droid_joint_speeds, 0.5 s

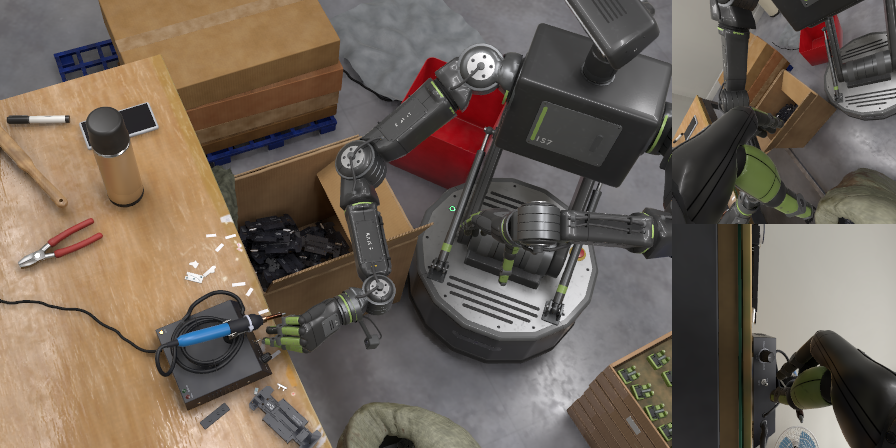R joints 55 35 -60 73 -30 -73 37, 679 -418 790, 26 -90 -34, 88 7 47, 6, tips 13 31 127, 16 60 127, 7 44 66, -10 42 58, -22 41 53. L joints 111 2 -85 64 130 -93 -83, 436 -78 957, 26 0 -97, 82 53 22, 96, tips 15 12 123, 21 -106 124, 4 -107 126, -13 -107 122, -28 -104 102. Torso joints 223. Camera 1244 -155 2335, -48 -13 -87, -36 93 5

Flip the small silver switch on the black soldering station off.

[-0.02, -0.05, 0.02, 0.49, 0.00, -0.46, -0.27, 0.25, 0.009, -0.025, -0.006, 0.003, 0.039, -0.008, 0.000, -0.002, 0.009, 0.000, -0.002, 0.005, -0.001, -0.001, 0.007, 0.00, 0.00, 0.00, 0.00, 0.00, 0.00, 0.00, 0.00, 0.000, 0.000, 0.000, 0.000, 0.000, 0.000, 0.000, 0.000, 0.000, 0.000, 0.000, 0.000, 0.000, 0.000, 0.000, 0.001]
